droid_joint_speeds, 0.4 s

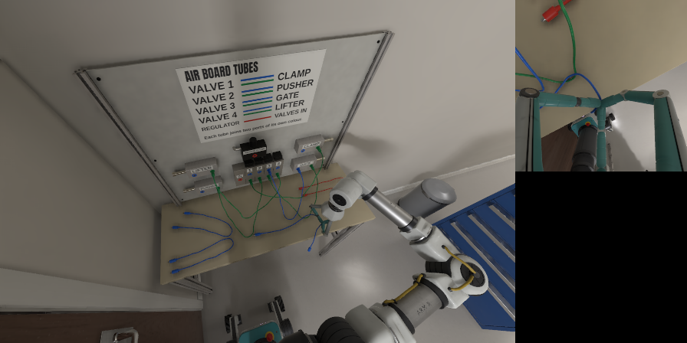R joints 137 85 -114 113 -83 99 -1, 435 -394 31, 0 0 -100, -87 -49 0, 0, tips 0 -7 167, 4 3 168, -5 3 167. Torso joints 203. Base. Head -16 53. Camera 219 -31 863, 57 -16 -80, -28 -96 0

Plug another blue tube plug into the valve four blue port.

[0.14, -0.11, 0.13, 0.00, 0.18, 0.20, 0.34, 1.00, 0.000, 0.000, 0.000, 0.000, 0.000, 0.000, 0.000, 0.000, 0.000, 0.002, 0.000, 0.000, 0.000, 0.00, 0.00]
